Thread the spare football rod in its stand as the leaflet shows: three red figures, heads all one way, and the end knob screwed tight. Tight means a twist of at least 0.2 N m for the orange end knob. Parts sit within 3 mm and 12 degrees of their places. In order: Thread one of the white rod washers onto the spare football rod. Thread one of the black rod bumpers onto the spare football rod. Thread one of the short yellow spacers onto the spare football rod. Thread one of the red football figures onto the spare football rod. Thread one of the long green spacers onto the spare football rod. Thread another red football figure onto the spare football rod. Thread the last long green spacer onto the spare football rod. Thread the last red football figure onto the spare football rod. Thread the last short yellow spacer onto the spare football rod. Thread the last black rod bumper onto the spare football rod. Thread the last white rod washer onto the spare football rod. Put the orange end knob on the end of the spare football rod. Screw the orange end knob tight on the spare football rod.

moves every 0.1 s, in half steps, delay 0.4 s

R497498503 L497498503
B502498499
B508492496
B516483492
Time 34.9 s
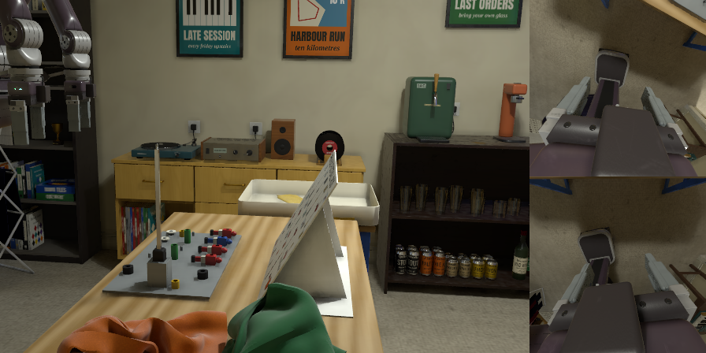C512 R368545547499600500507500400094e334428560 L372546618499600501507501400094e335435642

B524475489
B531468485
B536462482
B540458480
B543454479
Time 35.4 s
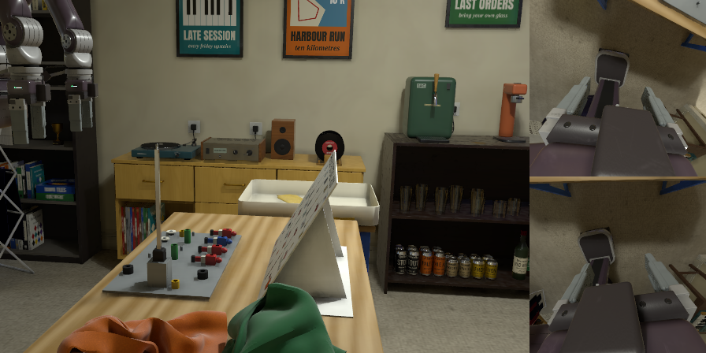C512 R371544542500600500505500400094e337428556 L376545613500600500505500400094e339435638

B545452478
B545452478
B544454479
B541457480
L495498504 B537461482
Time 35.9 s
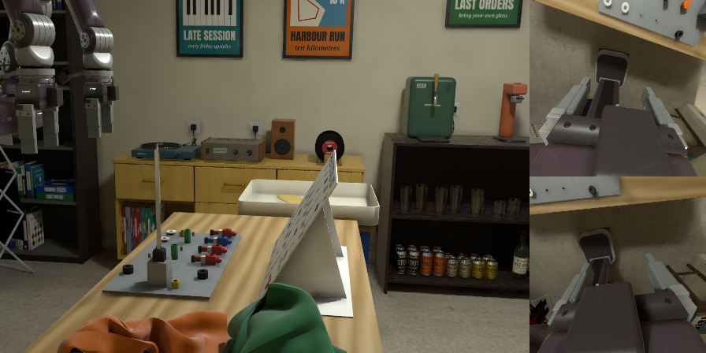C512 R388545514499600500498500400094e354428533 L399546585499600501498501400094e361435614

B531468485
B525475488
B517482491
B509490495
hold
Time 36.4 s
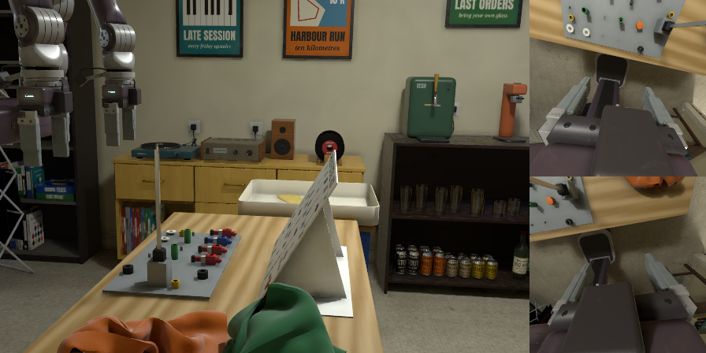C512 R404545484499600501491501400094e371428505 L420546553499600501491501400094e384435586

hold
hold
hold
hold
hold
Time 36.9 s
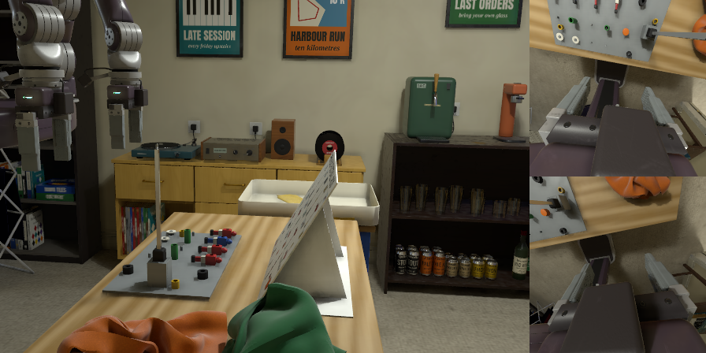C512 R407545475499600500489500401094e376428495 L424546545499600501488501401094e392434575

hold
hold
hold
L502500506
L521508519500504494500
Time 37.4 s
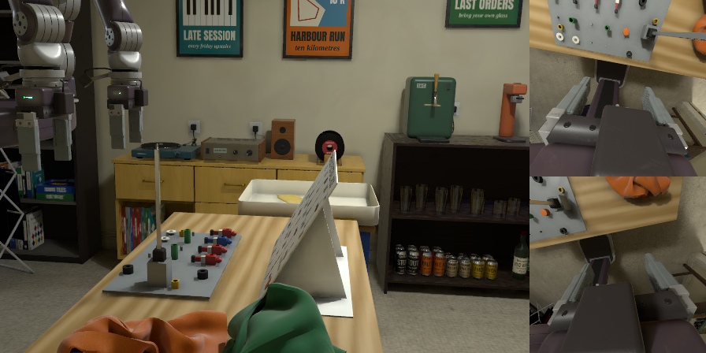C512 R407545475499600501489500401094e377428495 L425546544499600501488501401094e392435575

L551522546498510486500
L575534578497516479500
L590542604498524473500
L590546626498532470500
L574546632494538468500
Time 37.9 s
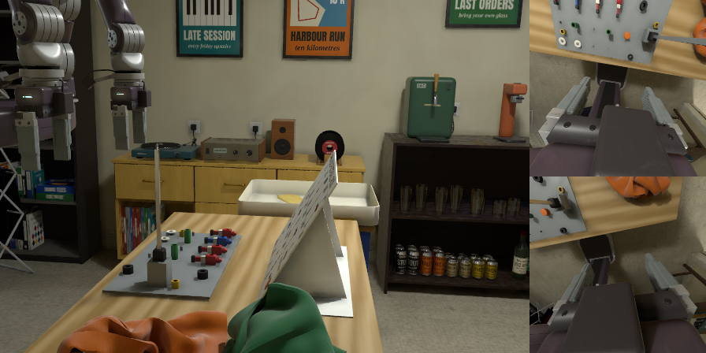C512 R407545475499600500489500401094e377428495 L428547547502600501486501401094e393435575

L548542623491542468500
L519530605488542471500
L501516584483538475500
L482510558482530476500
L475502535482522479500
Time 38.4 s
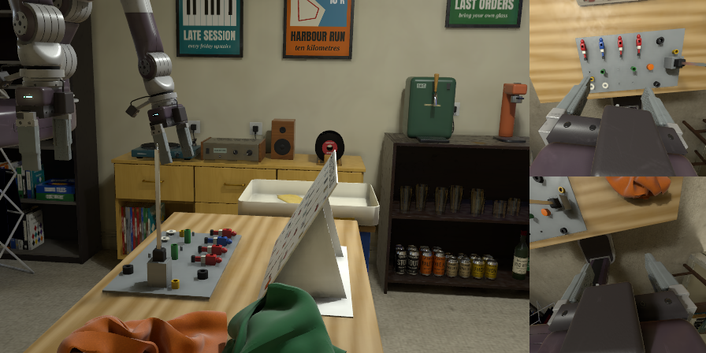C512 R407545476499600500489500401094e376428495 L449560577526596491460503408094e406440588

L476496518484516485500
L485496507491508492500
hold
hold
hold
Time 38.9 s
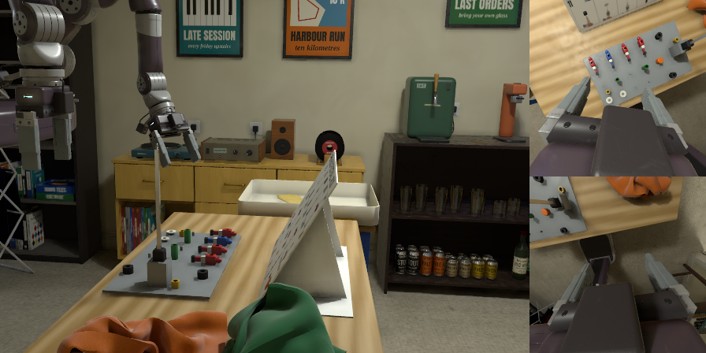C512 R407545476499600500489500401094e376428495 L447564593539586467435500424094e414445610

L496498501
R497500500 L496500501e494502500
R498510501 L498510501e494514500
R498524501e502526499 L498524501e494528500
R498534501e503532497 L498534501e497536500
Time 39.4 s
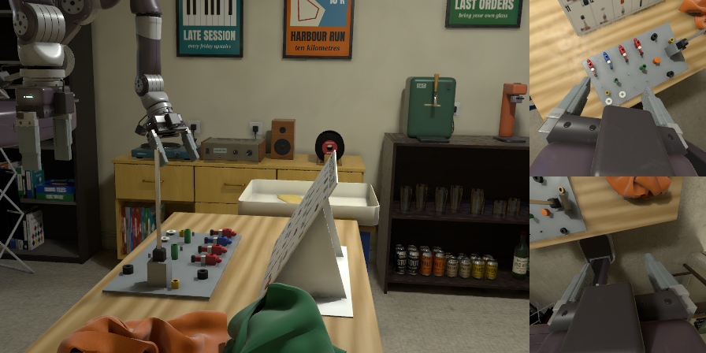C512 R407545476499600500489500401094e377428495 L446564593540584464433500425094e414446614

R497534500e502534499 L497534500e500536500
R497522500e500524500 L499522498e503524500
Le503508500
hold
L497498503
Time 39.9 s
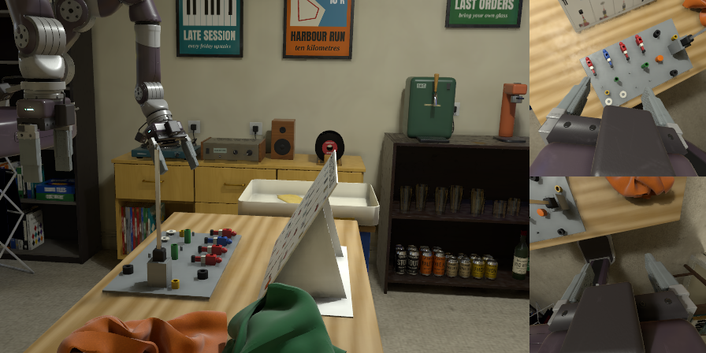C512 R407551476499600500489500401094e377433495 L445570594540584464433500425094e413452614

hold
hold
R507494502498500494460 L495506497499506498460
R515490505494502487460 L492516494499514498460
R528486510490502479460 L491528492497522497460
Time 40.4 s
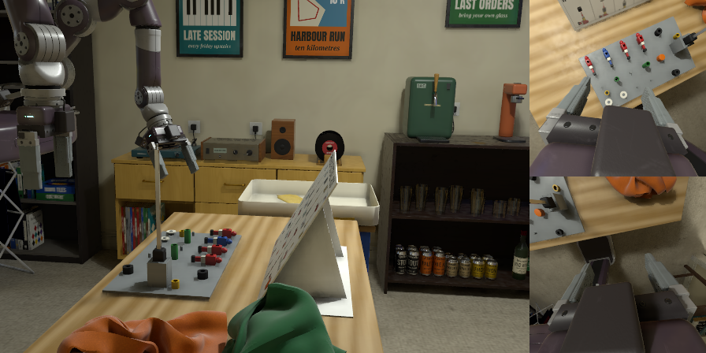C512 R407553476499600500489500401094e377436495 L446572594540584464433500425094e413454614

R540482513486502472472 L487538491495530497485
R546480516485504468500 L484542488495534497500
R548480519486504465500 L482544489496536498500
R547480520490504464500 L482544489495536497500
R545482522491502463500 L481544487495534497500
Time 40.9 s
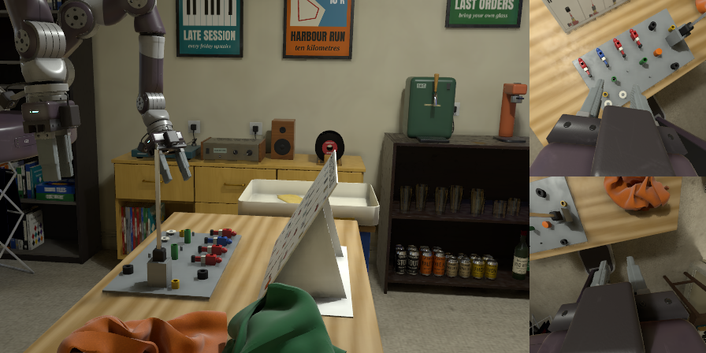C512 R412551477511599495487496401026e375435497 L444577592536583457424500435043e416458615

R545484524493502461500 L481544487495534497500
R545484530496502461500 L484542488495536497500
R544484533499500462500 L484542488496534498500
R543488531500498463500 L484540490497532497500
R540490531500498463500 L486528493497524497500
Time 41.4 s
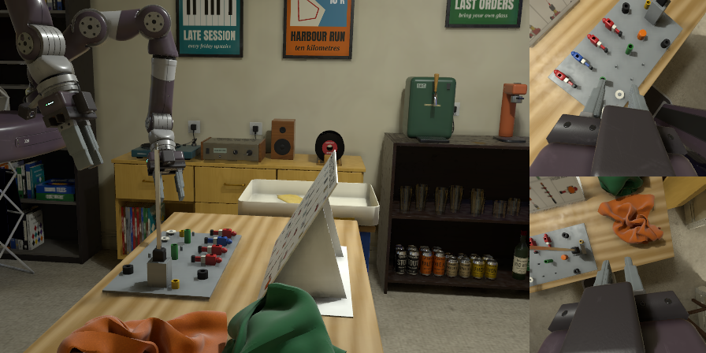C512 R425546482542589483481490402026e370434503 L440589588522579443407499463043e425472621

R535490531503498463500 L490516495499514498500
R524492524503498473500 L495508497500508500500
R514494517503498482500 L496504498500504500500
R508496509
R503498503502500496500
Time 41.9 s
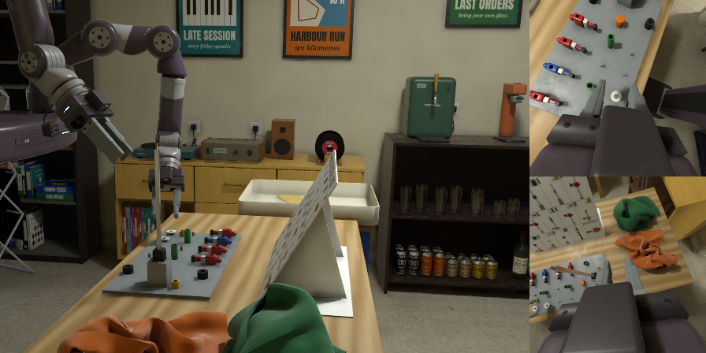C512 R437543490569570482479496402026e374437506 L437599586506577436400500490043e430485623

R500498500500500497500
hold
hold
hold
hold
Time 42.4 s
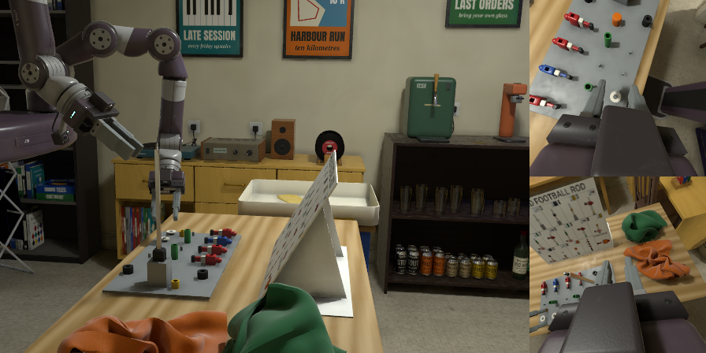C512 R441542493577562483479500402026e378440506 L436600585504577436400500493043e431487622

R497498500 L497498500
R496498498
hold
R497498500 L497498500
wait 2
L497516500
L496536498
L494548500
L496550501
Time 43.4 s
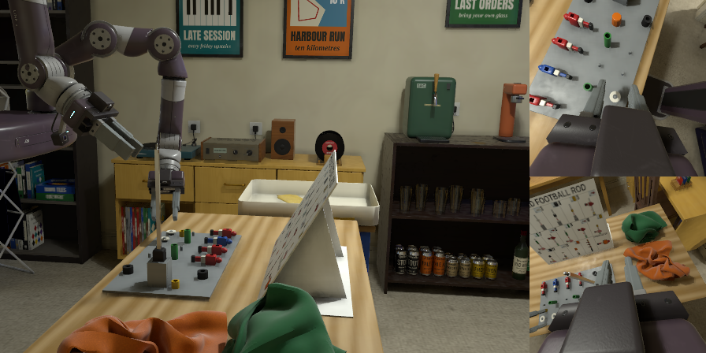C512 R441542493577561483479500402026e378440506 L436600585505577436400500493043e431487622

L497540500
L497524500
L498512501
L498506501
hold
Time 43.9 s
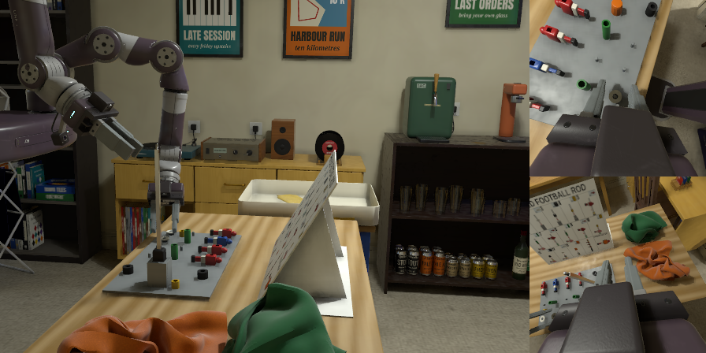C512 R441542493577561483479500402026e378440506 L435610585504577436400500493043e432496623

hold
hold
L497498500500500500477
hold
hold
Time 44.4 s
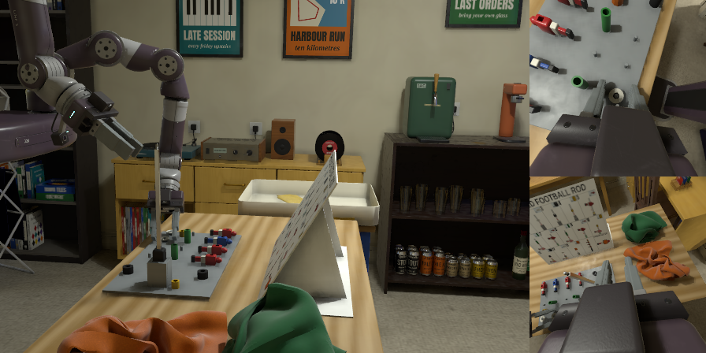C512 R441542493577561483479500402026e378440506 L435614585505577436400500493043e433500623

hold
hold
L499498498500500500492
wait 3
L498480501
L499460498
L499434490
L502416475499502498500
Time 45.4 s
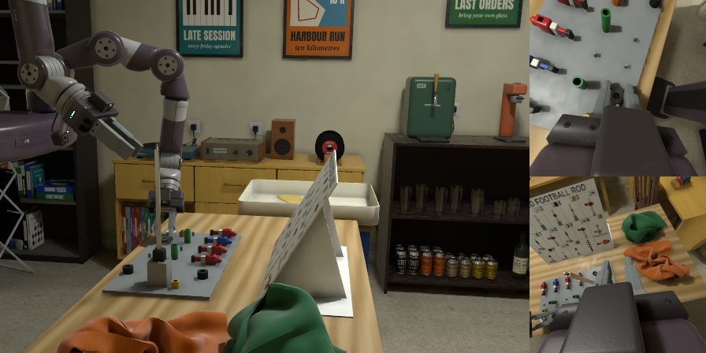C512 R441542493577561483479500402026e378440506 L435614585504577436400500493025e433500623

L505412456499506498500
L509416440498508501500
L511418433498508501500
L511418430498506501500
L512418431497506500500
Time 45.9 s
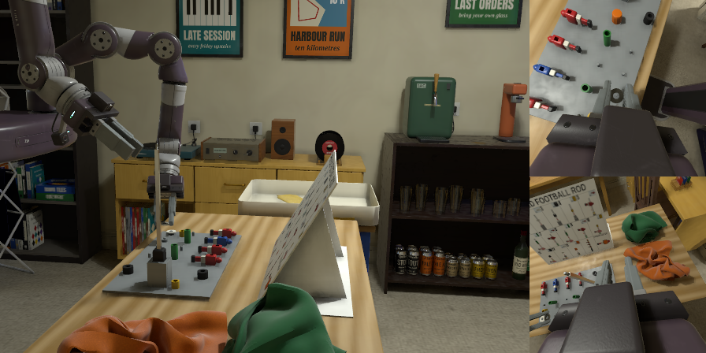C512 R441542493577561483479500402026e378440506 L436601583505577436400501493025e431487620

L511416433497506500500
L511416433498506501500
L509420431498508501500
L511420430497508500500
L511418433497506500500
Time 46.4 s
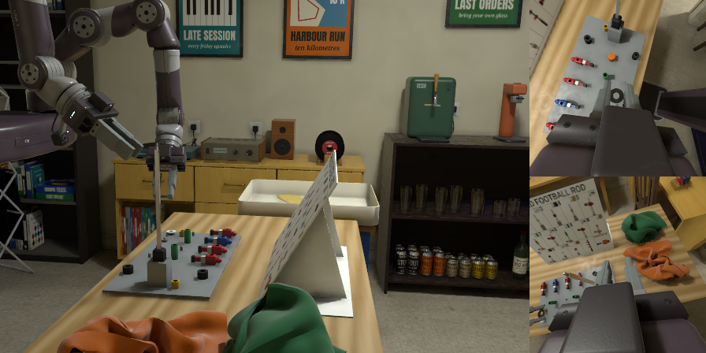C512 R441542493577561483479500402026e378440506 L439579566501577436400501499025e425466604

L512418434498506501500
L512418434498506501500
L509424434499508498500
L508428432499508498500
L505442435
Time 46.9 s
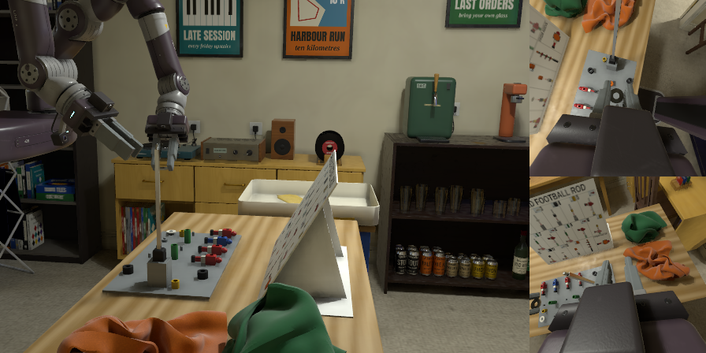C512 R441542493577561483479500402026e378440506 L443557548498577436400501504025e414451593

L503462439498502501500
L499478438
L497488439
L495496449
L495502464
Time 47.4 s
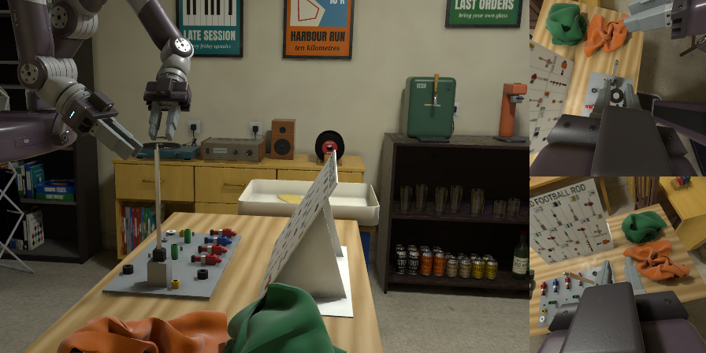C512 R441542493577561483479500402026e378440506 L446538530494577437401501510025e405444586

L496502480
L498500491
hold
hold
hold
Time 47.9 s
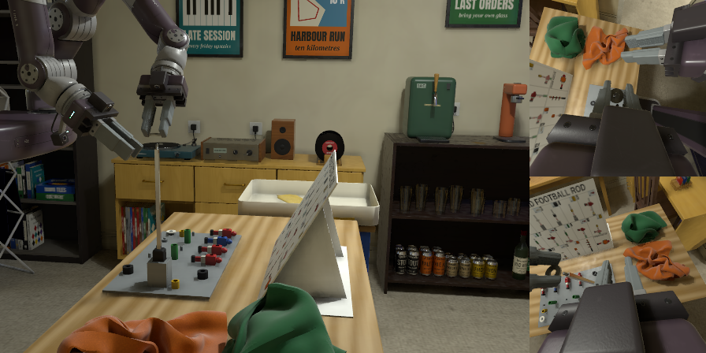C512 R441542493577561483479500402026e378440506 L446536515493577436401500511025e404446579

hold
hold
L497498503
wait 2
L498500504
L498502504
L500506506
L500510506
L500510506
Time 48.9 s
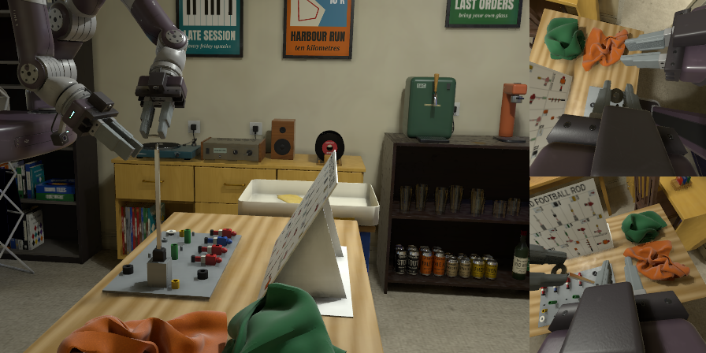C512 R441542493577561483479500402026e378440506 L446536514494577436401500510025e405447578

L498510504
L498510504
L497510503
L497508503
L497508503
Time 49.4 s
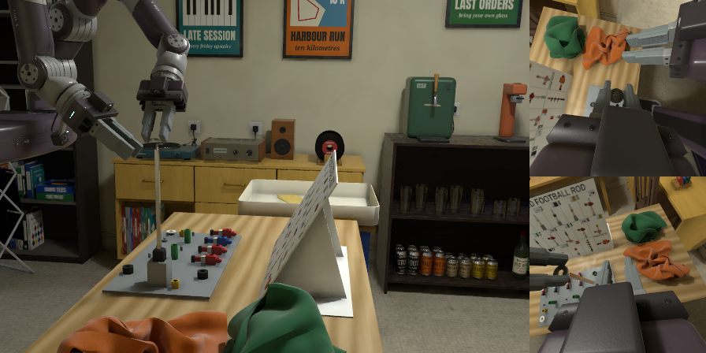C512 R441542493577561483479500402026e378440506 L446538514494577436401500510025e406448578

L500510503
L498510501
L498510501
L497510503
hold
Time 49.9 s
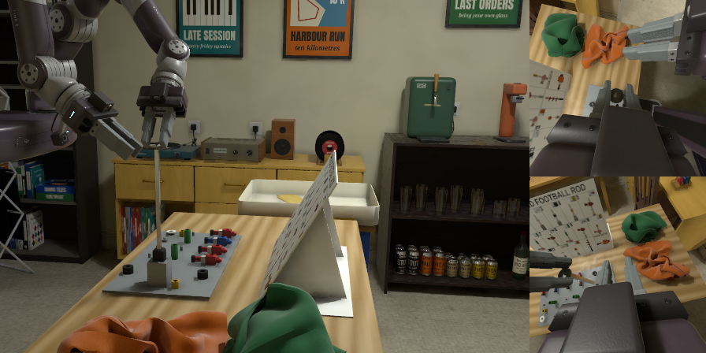C512 R441542493577561483479500402026e378440506 L446541515493577436401500510025e407449578

hold
L498500501
hold
hold
L498508501
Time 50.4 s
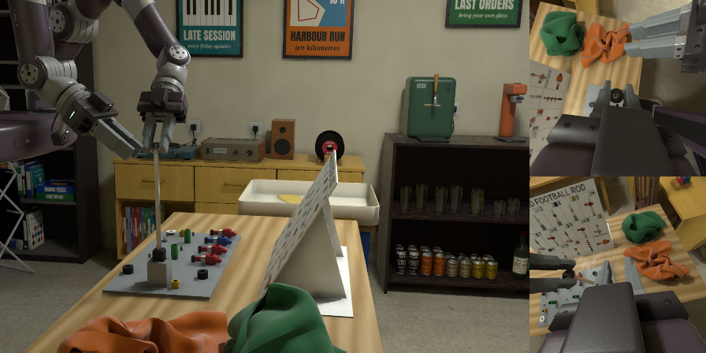C512 R441542493577561483479500402026e378440506 L446544515494577436401500510025e408450577

L498526501
L498550501
L498570501
L500582503
L500586503
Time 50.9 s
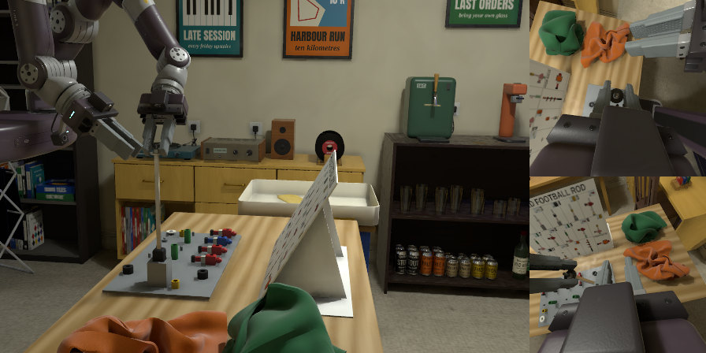C512 R441542493577561483479500402026e378440506 L446546515493577436401500510025e408451577

L497588503
L497588503
L500588503
L500588503
L500576503
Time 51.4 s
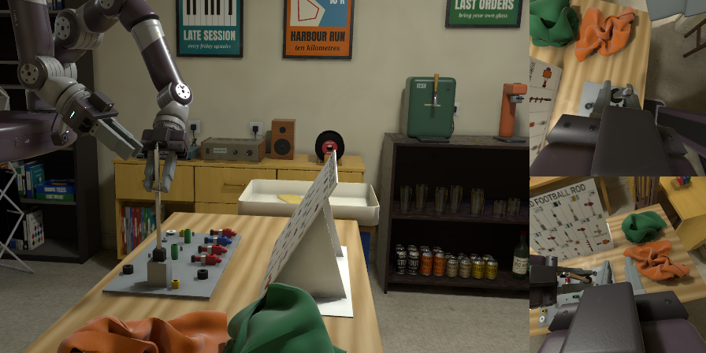C512 R441542493577561483479500402026e378440506 L446567515493577436401500511025e416463572

L500562503
L497542503
L497524503
L498510501
L500504503500500497517
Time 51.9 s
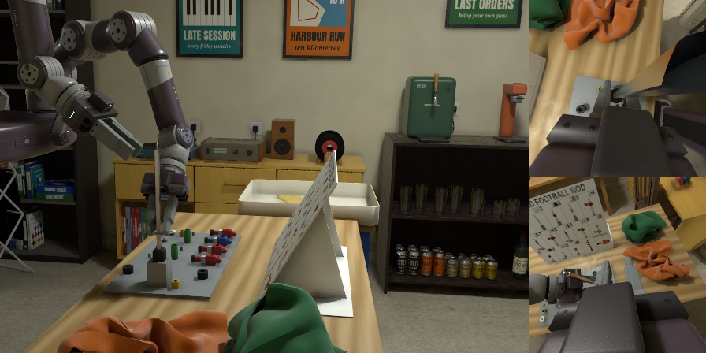C512 R441542493577561483479500402026e378440506 L446589515493577436401500511025e423482568

hold
L498500501500500500500
hold
hold
hold
